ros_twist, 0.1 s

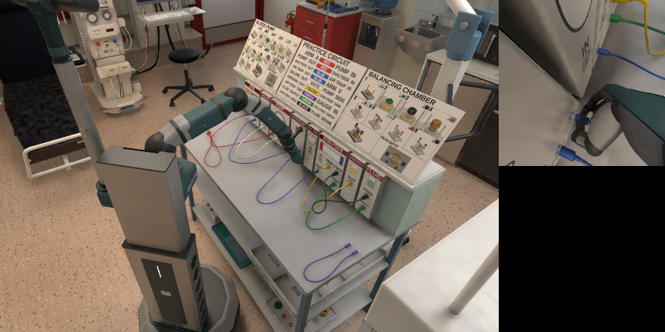R 559 -482 911, 75 4 -66, -55 -52 -66, 1, tips 17 35 106, 19 56 108, 6 46 62. Base. Camera -825 -526 1978, 75 16 -64, 21 -98 0

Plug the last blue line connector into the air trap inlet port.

twist: {linear: {x: 0.021, y: -0.013, z: 0.002}, angular: {x: 0.00, y: 0.00, z: 0.00}}
gripper: {position: 0.000}
thumb: {thumb_x: 0.000, thumb_y: 0.000, thumb_z: 0.000}
index: {index_x: 0.000, index_y: 0.000, index_z: 0.000}
middle: {middle_x: 0.000, middle_y: 0.000, middle_z: 0.000}
cmd_vel: {linear: {x: 0.000, y: 0.000}, angular: {z: 0.00}}
